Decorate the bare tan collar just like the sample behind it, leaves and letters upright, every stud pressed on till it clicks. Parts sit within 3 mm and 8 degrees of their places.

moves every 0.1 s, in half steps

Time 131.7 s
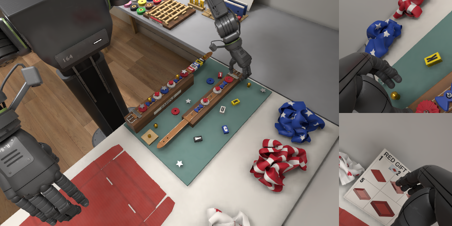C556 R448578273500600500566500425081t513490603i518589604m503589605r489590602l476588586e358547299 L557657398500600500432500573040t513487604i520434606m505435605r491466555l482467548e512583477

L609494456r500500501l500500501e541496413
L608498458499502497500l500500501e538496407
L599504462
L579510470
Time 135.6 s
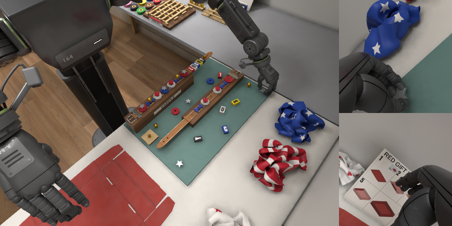C556 R448578273500600500566500425081t513490603i518589604m503589605r489590602l476588586e358546299 L583673388500600500432500574010t512473605i520450606m505450606r492466556l482467550e521591450

Lt501495498i499502499m500501499r500500499l501500499
Lt501490497i499503498m500501498r500500497l501500498
hold
Lm500503499l500500498
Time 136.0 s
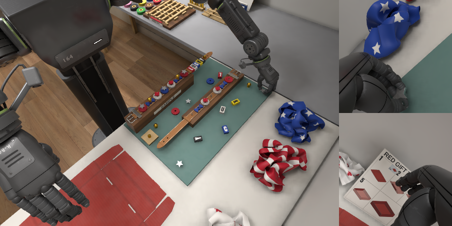C556 R448578273500600500566500425081t513490603i518589604m503589605r489590602l476588586e358546299 L583673388500600500432500574009t513472604i520450605m505450605r492466554l482467549e521591450

Lt501493498i499504499r500500498l500500498
L497486501i499505499m500504499r500500498
L495468502r500500498l500500498
L486444506
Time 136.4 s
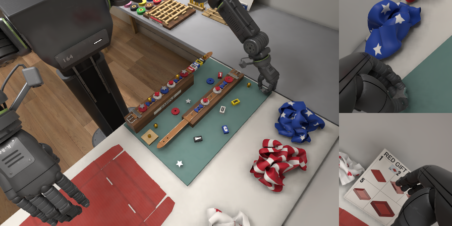C556 R448578273500600500566500425081t513490603i518589604m503589605r489590602l476588586e358546299 L583671388500600500432500574008t513472604i520450606m505450605r492466552l482467547e521590451

L469422511r500500498l500499498e494450549
L446418521
L420432532500498500500
L398456539
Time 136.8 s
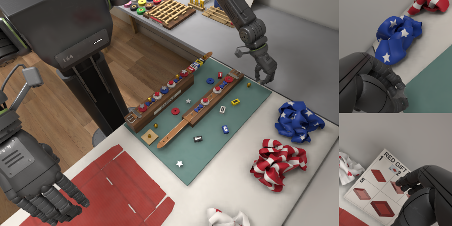C556 R448578273500600500566500425081t513490603i518589604m503589605r489590602l476588586e358546299 L576659391501600500432501573008t513472604i520451606m505450605r492466550l482466545e519583462

L387476542r500499499
L387492542499498502500
L392504542
L407516535
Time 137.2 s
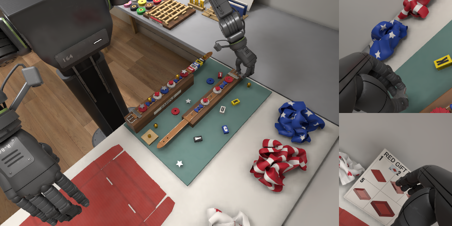C556 R448578273500600500566500425081t513490603i518589604m503589605r489590602l476588586e358546299 L557656398501600500431501572008t513472604i520451606m505450605r492466549l482466545e512582478

L432522525
L459522514501500503500
hold
L492506502
